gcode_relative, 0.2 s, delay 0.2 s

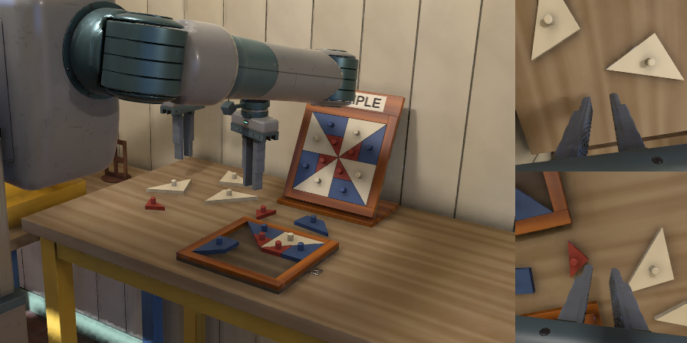R 652 31 890, -1 0 -100, 26 97 -1, 26. L 711 321 891, -1 -1 -100, -100 -6 1, 27. Base. Camera -541 -922 1423, 75 59 -31, 63 -78 3

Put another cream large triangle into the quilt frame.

T1 G91 G1 X5.3 Y22.9 Z-9.2
T2 G91 G1 X1.0 Y1.6 Z-0.2
